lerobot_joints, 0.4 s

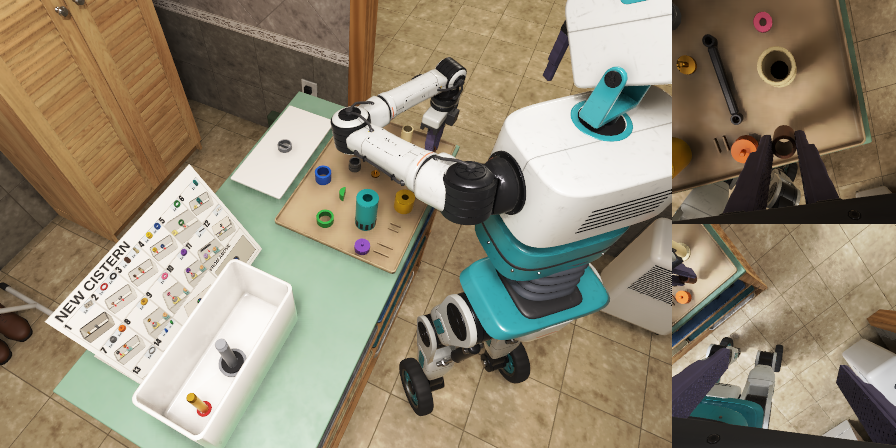R joints 123 48 -85 115 124 -106 73, 336 -191 1179, 0 0 -100, 0 -100 0, 128. L joints 75 26 -84 101 -103 92 112, 431 79 896, 0 0 -100, 62 -78 0, 27. Torso joints 397. Base. Camera -344 604 1849, 53 -16 -83, -30 -96 0
{"right_j1.pos": 122.9, "right_j2.pos": 48.0, "right_j3.pos": -84.9, "right_j4.pos": 115.0, "right_j5.pos": 123.5, "right_j6.pos": -106.2, "right_j7.pos": 72.9, "right_grip.pos": 100, "left_j1.pos": 74.9, "left_j2.pos": 26.5, "left_j3.pos": -83.7, "left_j4.pos": 100.9, "left_j5.pos": -103.3, "left_j6.pos": 92.0, "left_j7.pos": 112.0, "left_grip.pos": 21, "t1.pos": 397.1, "forward.pos": 0.0, "left.pos": 0.0, "turn_left.pos": 0.0}

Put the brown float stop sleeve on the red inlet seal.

{"right_j1.pos": 122.9, "right_j2.pos": 48.0, "right_j3.pos": -84.9, "right_j4.pos": 114.9, "right_j5.pos": 123.5, "right_j6.pos": -106.2, "right_j7.pos": 72.9, "right_grip.pos": 100, "left_j1.pos": 78.1, "left_j2.pos": 42.7, "left_j3.pos": -81.1, "left_j4.pos": 118.0, "left_j5.pos": -97.0, "left_j6.pos": 95.0, "left_j7.pos": 113.4, "left_grip.pos": 0, "t1.pos": 396.8, "forward.pos": 0.0, "left.pos": 0.0, "turn_left.pos": 0.0}
